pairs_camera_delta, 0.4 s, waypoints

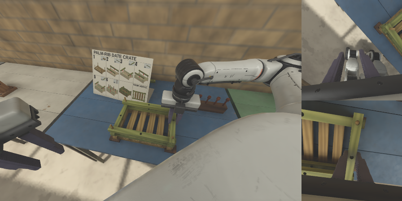R 106 96 474, 0 67 75, 98 14 -13, 21. L -271 146 263, 0 66 75, 73 -51 45, 42. Base. Camera 1332, 0 -67 -75

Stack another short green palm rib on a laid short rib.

R: position x=+0 y=+0 z=+0 rotation rx=-0.1 ry=+0.0 rz=+0.0 grip=+21 | base forward=+0 left=+0 turn_left=+0.0
